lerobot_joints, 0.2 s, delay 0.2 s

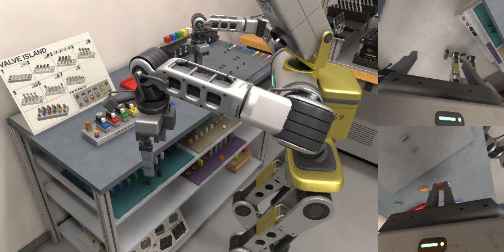R joints 74 80 -70 94 -92 95 152, 403 -465 119, 0 0 -100, -66 75 0, 13. L joints -14 124 28 95 124 -96 20, 385 383 317, 0 0 -100, 0 -100 0, 110. Torso joints 384. Base. Camera 225 938 805, 12 -80 -59, -99 -16 1
{"right_j1.pos": 74.5, "right_j2.pos": 80.0, "right_j3.pos": -70.2, "right_j4.pos": 94.0, "right_j5.pos": -92.5, "right_j6.pos": 94.8, "right_j7.pos": 152.0, "right_grip.pos": 12, "left_j1.pos": -14.4, "left_j2.pos": 124.4, "left_j3.pos": 27.9, "left_j4.pos": 94.9, "left_j5.pos": 124.1, "left_j6.pos": -96.2, "left_j7.pos": 19.7, "left_grip.pos": 100, "t1.pos": 384.2, "forward.pos": 0.0, "left.pos": 0.0, "turn_left.pos": 0.0}

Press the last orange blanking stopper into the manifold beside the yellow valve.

{"right_j1.pos": 79.9, "right_j2.pos": 63.3, "right_j3.pos": -72.3, "right_j4.pos": 89.1, "right_j5.pos": -94.8, "right_j6.pos": 98.7, "right_j7.pos": 151.5, "right_grip.pos": 8, "left_j1.pos": -14.4, "left_j2.pos": 124.4, "left_j3.pos": 27.9, "left_j4.pos": 94.8, "left_j5.pos": 124.1, "left_j6.pos": -96.2, "left_j7.pos": 19.6, "left_grip.pos": 100, "t1.pos": 383.8, "forward.pos": 0.0, "left.pos": 0.0, "turn_left.pos": 0.0}
